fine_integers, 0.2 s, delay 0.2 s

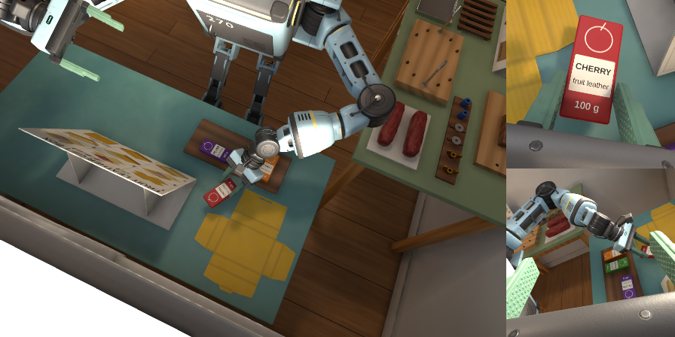R 533 -141 490, -6 94 -33, 95 -5 -30, 110. L 589 168 80, 54 -34 -77, -53 -85 0, 47. Base. Camera 904 273 1069, -38 -5 -93, -34 94 9
53292,-14125,49035,-15766,-12067,-7936,11000,58934,16768,7975,26783,-7693,9693,4705,0,0,0

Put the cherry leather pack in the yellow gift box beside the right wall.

53297,-14140,49020,-15765,-12065,-7935,11000,66833,20798,7481,28929,-2295,10539,3899,0,0,0
